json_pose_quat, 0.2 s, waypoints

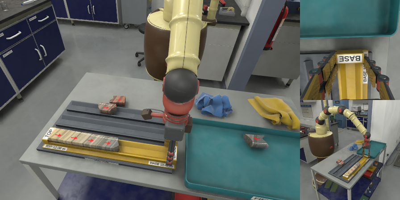R 760 34 45, 0 1 -100, 100 0 0, 57. Base. Camera 1110 5 583, -74 -9 -67, -15 99 3
{"arm": {"position": [0.760, 0.034, 0.045], "rotation": [0.006, -0.708, -0.706, -0.004], "gripper": 0.057}, "base": [0.000, 0.000, 0.000]}

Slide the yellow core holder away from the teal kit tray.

{"arm": {"position": [0.763, 0.023, 0.044], "rotation": [0.001, -0.711, -0.703, 0.000], "gripper": 0.048}, "base": [0.000, 0.000, 0.001]}
